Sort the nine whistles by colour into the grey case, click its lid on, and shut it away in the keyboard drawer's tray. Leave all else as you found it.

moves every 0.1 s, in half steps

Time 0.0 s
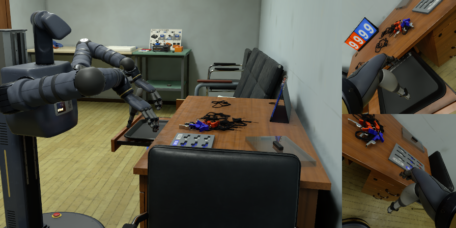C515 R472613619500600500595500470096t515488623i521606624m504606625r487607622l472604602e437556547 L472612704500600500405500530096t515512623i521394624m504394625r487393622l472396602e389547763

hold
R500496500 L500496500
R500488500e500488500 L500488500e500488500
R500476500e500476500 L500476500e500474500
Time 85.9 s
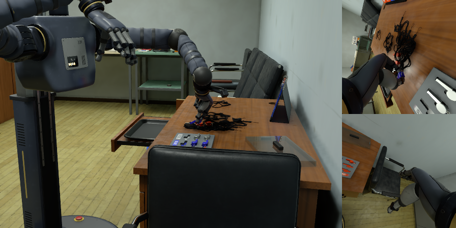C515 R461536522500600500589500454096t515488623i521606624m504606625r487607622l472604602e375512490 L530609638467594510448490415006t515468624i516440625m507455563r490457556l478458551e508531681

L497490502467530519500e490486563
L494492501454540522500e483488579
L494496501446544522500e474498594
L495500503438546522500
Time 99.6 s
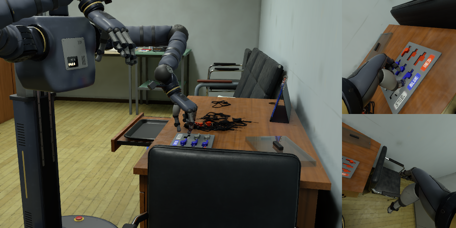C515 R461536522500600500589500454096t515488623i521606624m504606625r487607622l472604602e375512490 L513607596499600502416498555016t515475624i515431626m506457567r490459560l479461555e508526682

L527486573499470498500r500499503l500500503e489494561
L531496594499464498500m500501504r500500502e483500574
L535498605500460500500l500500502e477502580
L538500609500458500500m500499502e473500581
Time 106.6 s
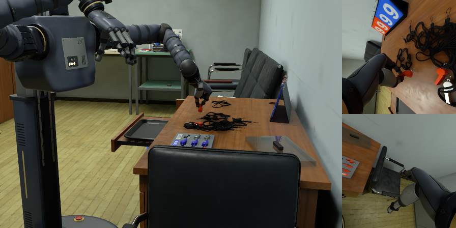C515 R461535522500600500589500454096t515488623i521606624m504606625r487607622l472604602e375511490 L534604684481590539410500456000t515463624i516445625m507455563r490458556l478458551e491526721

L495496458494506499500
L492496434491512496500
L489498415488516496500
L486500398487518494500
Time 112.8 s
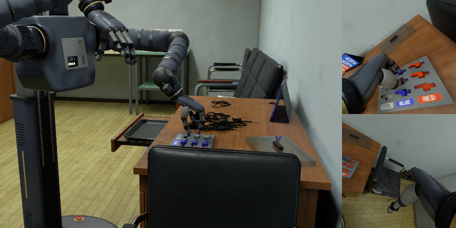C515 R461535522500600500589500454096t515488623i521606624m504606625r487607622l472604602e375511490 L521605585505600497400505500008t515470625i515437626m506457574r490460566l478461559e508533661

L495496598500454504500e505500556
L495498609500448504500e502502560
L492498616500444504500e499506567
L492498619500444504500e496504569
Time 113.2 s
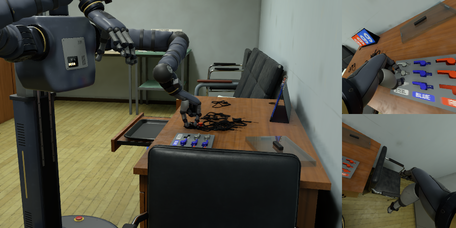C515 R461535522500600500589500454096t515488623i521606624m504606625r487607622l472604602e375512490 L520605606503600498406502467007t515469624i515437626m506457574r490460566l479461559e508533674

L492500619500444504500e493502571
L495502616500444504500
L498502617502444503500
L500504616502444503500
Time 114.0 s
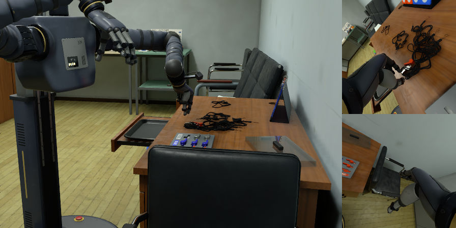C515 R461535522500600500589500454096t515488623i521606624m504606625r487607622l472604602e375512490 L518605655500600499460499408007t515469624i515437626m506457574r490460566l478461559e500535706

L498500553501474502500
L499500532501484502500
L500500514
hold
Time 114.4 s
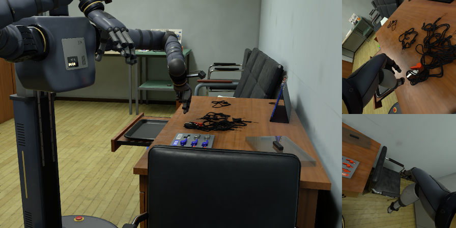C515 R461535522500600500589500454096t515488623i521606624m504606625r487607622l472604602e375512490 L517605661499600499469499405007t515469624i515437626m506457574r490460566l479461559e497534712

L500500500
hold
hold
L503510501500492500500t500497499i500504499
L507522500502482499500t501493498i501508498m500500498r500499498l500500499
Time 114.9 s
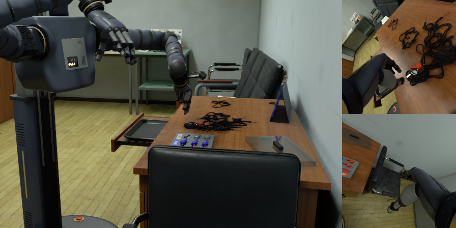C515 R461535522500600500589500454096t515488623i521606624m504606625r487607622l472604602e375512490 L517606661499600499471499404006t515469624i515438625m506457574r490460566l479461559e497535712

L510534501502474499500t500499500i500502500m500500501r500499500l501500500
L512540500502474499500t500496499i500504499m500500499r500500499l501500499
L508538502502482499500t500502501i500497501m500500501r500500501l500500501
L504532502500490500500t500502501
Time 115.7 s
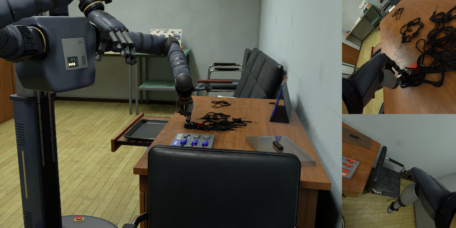C515 R461535522500600500589500454096t515488623i521606624m504606625r487607622l472604602e375512490 L520619662500600500489500401005t515468625i516440625m506457574r490460566l478461560e499541706

L500508500
hold
hold
Lt500495500i501505500
L500504500
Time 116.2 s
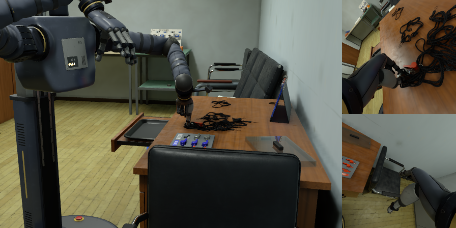C515 R461535522500600500589500454096t515488623i521606624m504606625r487607622l472604602e375512490 L520619661500600500489500401001t515465625i516442626m506457574r490460566l478461560e499541706

Lt500494500i501505500
L500502500501500502500t500495500i500505500
L500496500501500513500t500497499i500503499
L504492500503500527500t500492497i501508497m500500499r500500499l501500499
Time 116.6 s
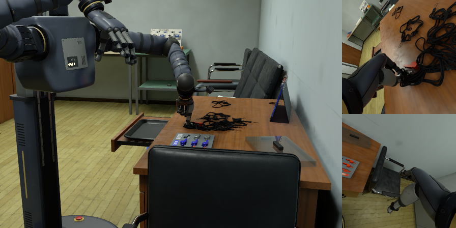C515 R461535522500600500589500454096t515488623i521606624m504606625r487607622l472604602e375512490 L520619661493600501489500401000t515463625i516444626m506457574r490460566l478461560e500541706

L507486500505500542500t501487496i502513496m500500497r500500497l501500497e513488475
L506480499506500555500t501485495i502514495e519482459
L503478498507500564500m500500497r500500497l501500497e524478445
L502480499508500566500m500500497r500500497e526474432
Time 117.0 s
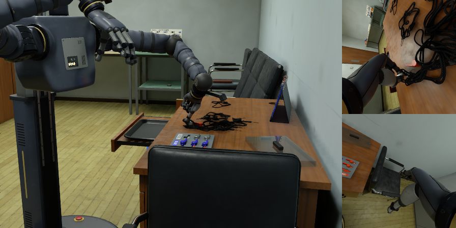C515 R461535522500600500589500454096t515488623i521606624m504606625r487607622l472604602e375512490 L519615662453588505489500401000t514462625i516445626m506457570r490460562l479461556e503538698

L498482501506500555500m500500497r500500497l500500498e519476441
L491484501503500543500e513484454
L479486504503500527500m500500497r500500497l500500498e506488480
L472484504503502512500e499488503
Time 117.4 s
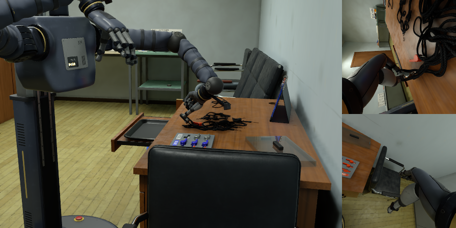C515 R461535522500600500589500454096t515488623i521606624m504606625r487607622l472604602e375512490 L515611662431572508489500401000t514462624i516445626m507457567r490460559l479460554e506534688

L465480505500502500500m500500497r500499497l500499498e497476518
L464476503498500489500e495464529
Re500500500 L465474505497498476500m500499498l500499498e489460542
L467472504497500464500m500499498r499499499e485462547
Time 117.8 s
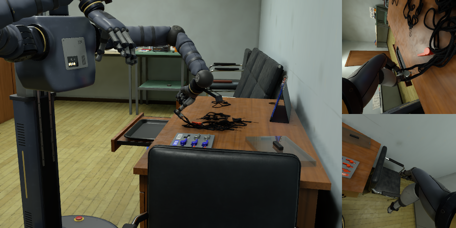C515 R461535522500600500589500454096t515488623i521606624m504606625r487607622l472604602e375512490 L508606663440580507489500401000t514462624i516445626m507456564r491459557l478459552e505528694

L474476504497500462500
L481480503496500467500
L489490502498500482500r500498499l500499500
L497496499500500496500
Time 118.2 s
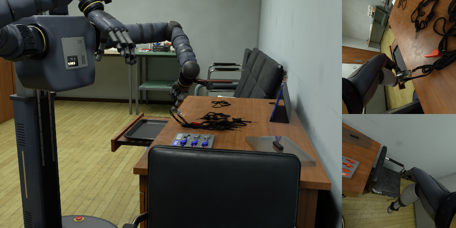C515 R461535522500600500589500454096t515488623i521606624m504606625r487607622l472604602e375511490 L505603663457590505489501401000t514462624i516445626m507455563r490457556l478459551e502523702

hold
L500500500
hold
hold
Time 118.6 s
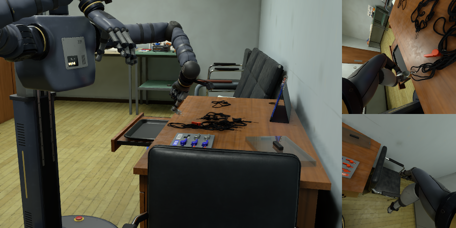C515 R461535522500600500589500454096t515488623i521606624m504606625r487607622l472604602e375511490 L505603663456590505489500401000t514462624i516445626m507455563r490457556l478458551e502523702

hold
hold
L501500490495508496500
L503500479492520491500
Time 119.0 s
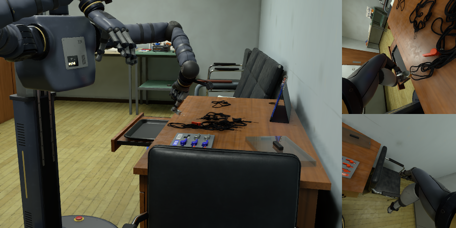C515 R461535522500600500589500454096t515488623i521606624m504606625r487607622l472604602e375511490 L506603662458591505485498401000t514462624i516445626m507455563r490457556l478458551e502523702

L508498467486534485500
L508498457482544483500
L511500446482554478500
L514500439481562474500e506484480
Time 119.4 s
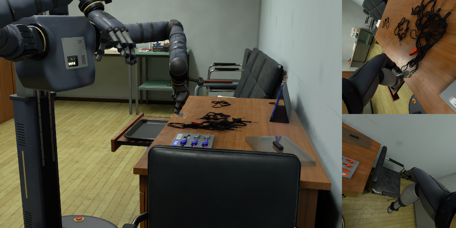C515 R461535522500600500589500454096t515488623i521606624m504606625r487607622l472604602e375511490 L509603652473596506451492413000t514462624i516445626m507455563r490457556l478458551e503521700

L514498437483568473500e506482475
L513498435487570472500
L513498435490570473500
L513500438495568473500
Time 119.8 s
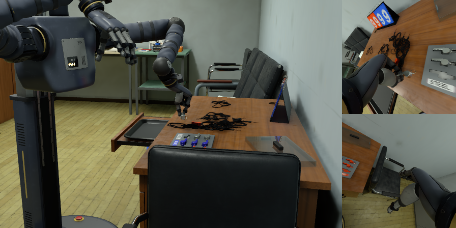C515 R461535522500600500589500454096t515488623i521606624m504606625r487607622l472604602e375512490 L513603638496600505413499450000t514462624i516445626m507455563r490457556l478458551e504519694

L512502440500568474500e508516479
L512502440503568475500e507522484
L513506442504564476500e505526485
L511514446505556478500e504538488
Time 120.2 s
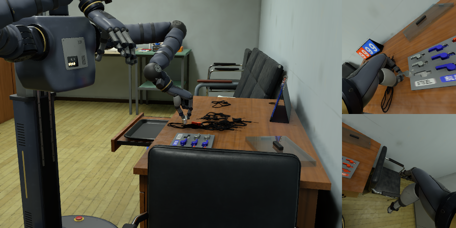C515 R461535522500600500589500454096t515488623i521606624m504606625r487607622l472604602e375512490 L516604625517598505401517497000t514462624i516445626m507455563r490457556l478458551e506522690

L510532456507540484500e506548487
L512548466505524490500
L509548478501512494500
L503536486
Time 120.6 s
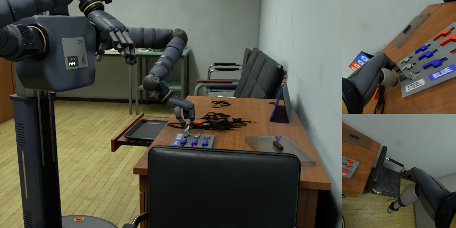C515 R461535522500600500589500454096t515488623i521606624m504606625r487607622l472604602e375511490 L518612618524597504404523514000t514462624i516445626m507455563r490457556l478458551e507531685

L501518494
L500506500
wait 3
L500500500
hold
hold
L499504498497498499500
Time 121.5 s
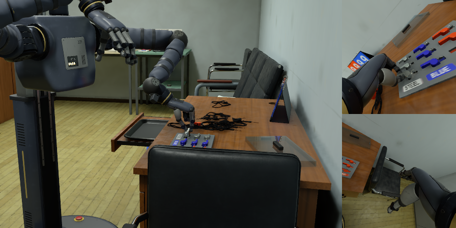C515 R461535522500600500589500454096t515488623i521606624m504606625r487607622l472604602e375511490 L518614618524597504404523513000t514462624i516445626m507455563r490457556l478458551e507533684

L499506498497496499500
L499506498497496499500
L498504501
L497504502
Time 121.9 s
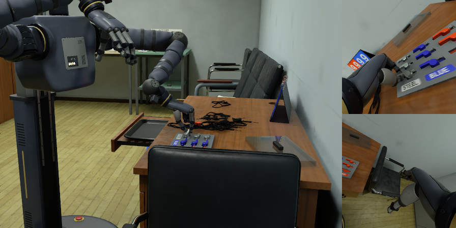C515 R461535522500600500589500454096t515488623i521606624m504606625r487607622l472604602e375511490 L518615617524597503403524511000t514462624i516445626m507455563r490457556l478458551e507534684

hold
L498502501498500504500
L503504501496500509500
L506506501493498516500
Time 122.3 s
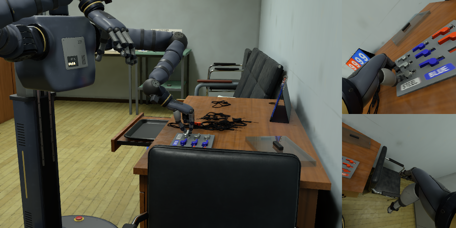C515 R461535522500600500589500454096t515488623i521606624m504606625r487607622l472604602e375511490 L517616618522597502403522510000t514462624i516445626m507455563r490457556l478458551e507534685

L507506503491498520500
L505506504493500519500
L505506504492500514500e496490519
L503504501495500508500t503487496
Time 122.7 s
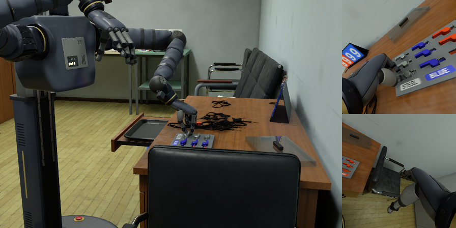C515 R461535522500600500589500454096t515488623i521606624m504606625r487607622l472604602e375512490 L518617618509600496401509509000t514461624i516445626m507455563r490457556l478458551e506532690

L501504502
hold
hold
L500504500
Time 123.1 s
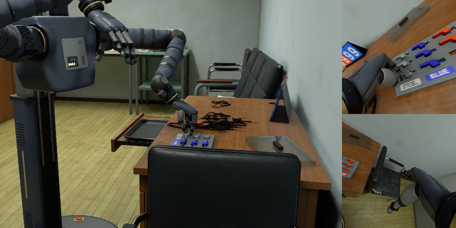C515 R461535522500600500589500454096t515488623i521606624m504606625r487607622l472604602e375512490 L518617618507600495401508509000t514461625i516445626m507455563r490457556l478458551e506532691

hold
hold
Lt501493498i501507498
Lt501500500i500501500
Lt500502500i500499500
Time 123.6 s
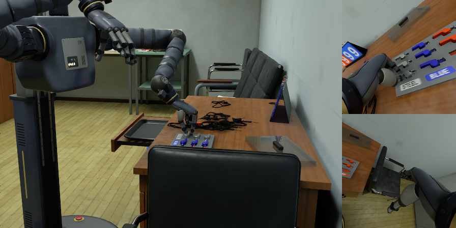C515 R461535522500600500589500454096t515488623i521606624m504606625r487607622l472604602e375512490 L518617618507600495401508509000t514462625i516444626m507455563r490457556l478458551e506532691

Lt500503500i500498499
Lt500504500i499497499
Lt501508500i499493499m500500502r500501502l500501501
Lt501509500m500501505r500504503l500500503
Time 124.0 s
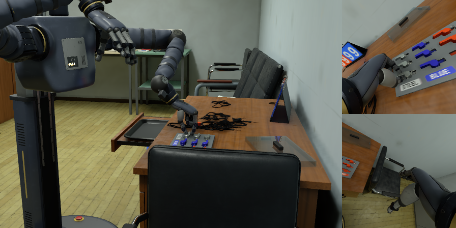C515 R461535522500600500589500454096t515488623i521606624m504606625r487607622l472604602e375512490 L519617618507600495401508509001t514464624i516440625m507455564r490457556l478458551e506532691

Lt501509501i499497500m500501504r500501505l500501504
Lt501507501m500501507r500501503
Lt501506501i500501500r500499505l501502505
L498494501t501506501m500500505l501502503
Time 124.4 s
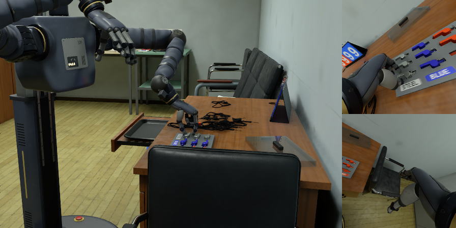C515 R461535522500600500589500454096t515488623i521606624m504606625r487607622l472604602e375512490 L519617618507600495401508509008t515469624i515436625m507457571r490459561l478460556e506532691

L497474499l501501503
L499454506500496500500t500500501m499499502r500500502
L501444516499492503500t499496500
L505452537499482503500r500501501l500500501
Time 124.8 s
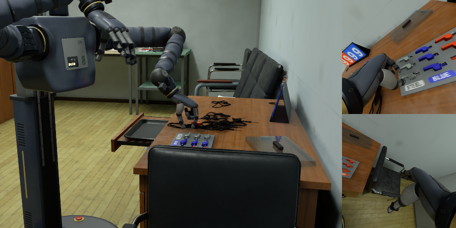C515 R461535522500600500589500454096t515488623i521606624m504606625r487607622l472604602e375512490 L518609619507600495400507506011t515472625i515437625m506456574r490459565l479461559e505528695

L509472563499472506500r500501501e482484547
L511488585497460507500e476492560
L515496604496450509500e468498572
L515500614497446511500t500499500e460502579
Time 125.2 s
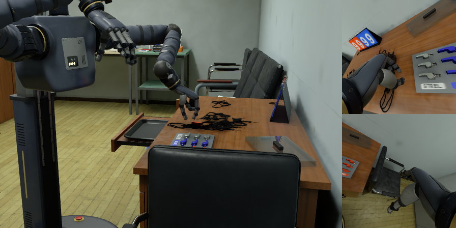C515 R461535522500600500589500454096t515488623i521606624m504606625r487607622l472604602e375512490 L521605636503600495403502478008t515470625i515437625m506456574r490460566l479461560e500526708

L512500617499444510500e456502577
L511500611499446510500e456500565
L512498599501452509500
L514498579501462506500
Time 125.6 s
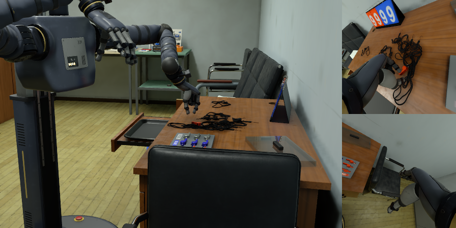C515 R461535522500600500589500454096t515488623i521606624m504606625r487607622l472604602e375512490 L523605658499600493416495446008t515469625i515437625m506456574r490460566l479461560e490527722

L512500556500474504500
L507500533500484504500
L501500513
L501500502
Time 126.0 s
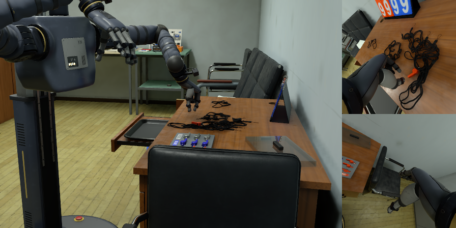C515 R461535522500600500589500454096t515488623i521606624m504606625r487607622l472604602e375512490 L525605668496600493427492432008t515469625i515437625m506456574r490460566l479461560e486527727

hold
hold
hold
L506514494
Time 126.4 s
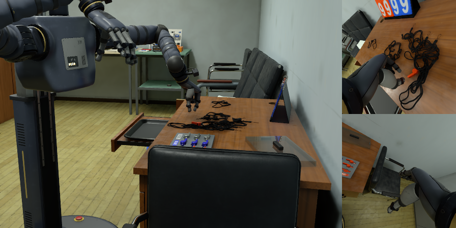C515 R461535522500600500589500454096t515488623i521606624m504606625r487607622l472604602e375512490 L525605668496600493427493432008t515469625i515437625m506456574r490460566l479461560e487527727

L510530489
L513544487502500499500
L512550485
L508544490
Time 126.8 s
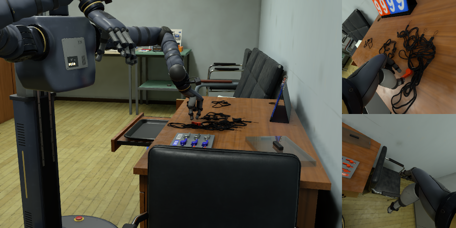C515 R461535522500600500589500454096t515488623i521606624m504606625r487607622l472604602e375512490 L527615665496600494427493432008t515469625i515437625m506456574r490460566l479461560e491529721

L502534496
L499522498
L499516498e506502491
Le506494491
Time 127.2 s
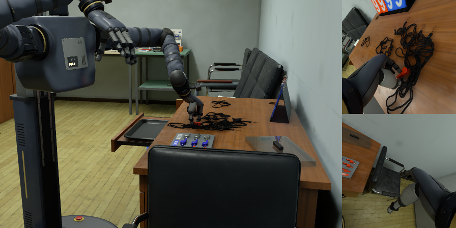C515 R461535522500600500589500454096t515488623i521606624m504606625r487607622l472604602e375512490 L527620665496600494427493432008t515469625i515437625m506456574r490460566l479461560e493531719

hold
hold
hold
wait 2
Lt500494500i500505500
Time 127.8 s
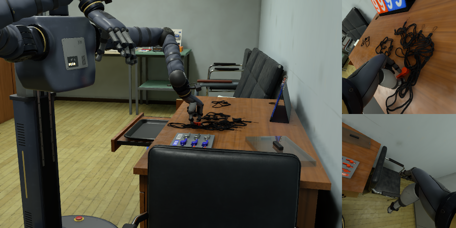C515 R461535522500600500589500454096t515488623i521606624m504606625r487607622l472604602e375512490 L527620665497600494427493432007t515469625i515437625m506456574r490460566l479461560e493530718

hold
Lt500494500i501505500
Lt500494500i501505500
Lt500495500i501505500
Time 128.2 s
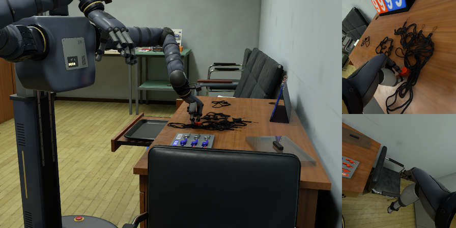C515 R461535522500600500589500454096t515488623i521606624m504606625r487607622l472604602e375512490 L527619665497600494427493432000t515462625i516443626m506456574r490460566l479461560e493530718

Lt500497499i500502499
Lt501493497i501506497m500500498r500500499l500500498
Lt501491496i501508496m501500497r500500497l501500497
hold
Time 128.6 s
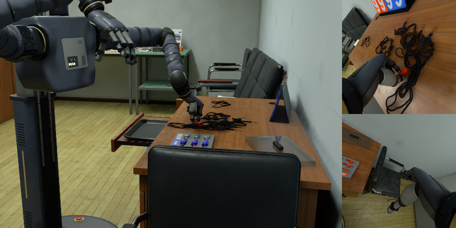C515 R461535522500600500589500454096t515488623i521606624m504606625r487607622l472604602e375512490 L527620665497600494427493432000t515461624i516443625m506456572r490460564l479461558e493530718

Li501509497m500500497r500500497l501499497
L500498500506500506500i501508498m500500497r500500497
L499494498514500515500m500500497r500500497l500500498
L501488497525500525500m500500497r500500497l500500498
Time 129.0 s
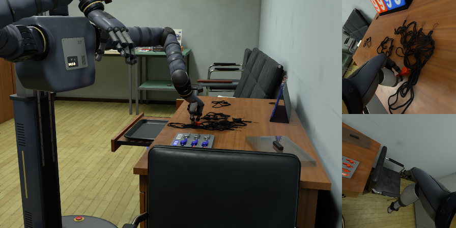C515 R461535522500600500589500454096t515488623i521606624m504606625r487607622l472604602e375512490 L527619665489599501428493431000t515461624i516443625m507456569r490460560l479460555e495530716

L502482496535500533500
L501482497538500535500m500500497r500499497l500499498
L497484499534500531500
L491490508523500521500m500500497l500499498
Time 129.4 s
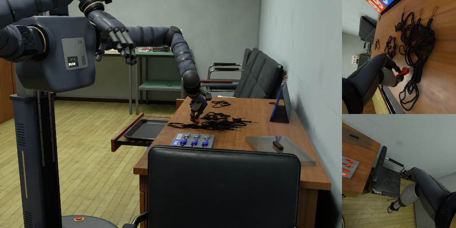C515 R461536522500600500589500454096t515488623i521606624m504606625r487607622l472604602e375512490 L526615666467591525429494430000t515461624i516443625m507456565r490459557l479459552e502529703

L486494518512500511500m500500497r499499499
L483498525502498499500
L484500527490498485500
L485506528480498472500i501509497m500499499r500499499l500499499
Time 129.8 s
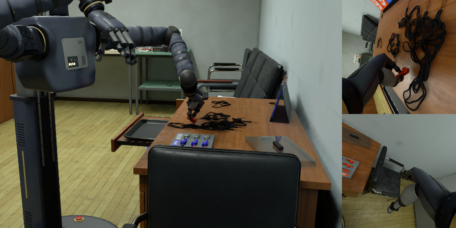C515 R461535522500600500589500454096t515488623i521606624m504606625r487607622l472604602e375512490 L523615671471593523430496429000t515461624i516444625m507456563r490458557l478459551e500529707

L482510532472498463500
L482512532470496460500
L485512528473496465500
L490512518481498477500
